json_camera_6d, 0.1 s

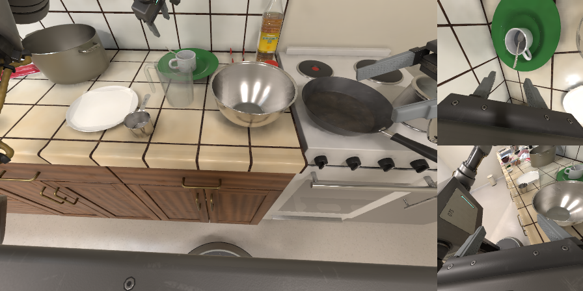R 250 -85 272, -89 22 39, 13 -71 69, 110. L -197 -417 610, 0 2 100, -47 88 -2, 60. Camera 444, 0 -59 -81
{"right": {"position": [0.250, -0.085, 0.272], "rotation": [-0.430, -0.666, -0.609, 0.131, -0.714, 0.688], "gripper": 0.110}, "left": {"position": [-0.197, -0.417, 0.610], "rotation": [0.884, 0.468, -0.007, -0.468, 0.884, -0.019], "gripper": 0.060}}

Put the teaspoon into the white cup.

{"right": {"position": [0.250, -0.085, 0.272], "rotation": [-0.430, -0.666, -0.609, 0.132, -0.714, 0.688], "gripper": 0.110}, "left": {"position": [-0.210, -0.430, 0.572], "rotation": [0.884, 0.467, -0.009, -0.467, 0.884, -0.022], "gripper": 0.060}}
